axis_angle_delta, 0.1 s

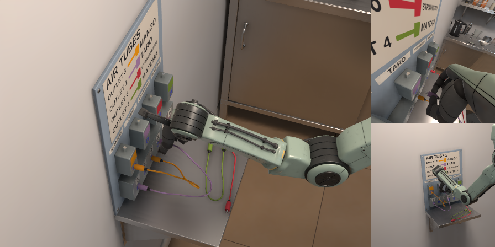R 741 71 170, 32 15 -94, -1 -99 -17, 0, tips 22 42 128, 25 67 131, 8 54 75, -14 52 67. Camera 420 879 1291, 20 -61 -77, -94 -33 1

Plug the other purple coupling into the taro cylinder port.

position: 1.3 0.7 0.2; rotation: 0.34 0.26 0.90 1.7; gripper: 0.1; thumb: 0.2 1.4 -0.7; index: 0.2 -1.4 -0.9; middle: 0.0 0.1 -0.2; ring: 0.0 0.1 0.0
